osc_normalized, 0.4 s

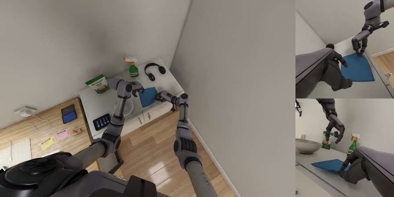R 524 36 89, -12 64 -76, 48 71 52, 0, tips 15 40 123, 21 53 124, 5 45 63, -12 43 56, -28 41 51. L 490 170 173, -11 -13 -99, -84 55 3, 23, tips 15 -20 124, 23 -72 126, 5 -44 74, -11 -40 66, -27 -38 60. Base. Camera 214 16 870, 35 11 -93, 29 -96 0

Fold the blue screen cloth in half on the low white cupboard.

[-0.010, 0.153, -0.003, -0.008, -0.005, 0.073, 0.99, 0.000, 0.000, 0.000, 0.000, 0.000, 0.000, 0.000, 0.000, 0.000, 0.000, 0.000, 0.000, 0.000, 0.000, 0.000, 0.000, 0.000, 0.000, 0.000, 0.000, 0.000, 0.53, 0.000, 0.000, 0.000, 0.000, 0.000, 0.000, 0.000, 0.000, 0.000, 0.000, 0.000, 0.000, 0.000, 0.000, 0.000, 0.000, 0.000, -0.074]
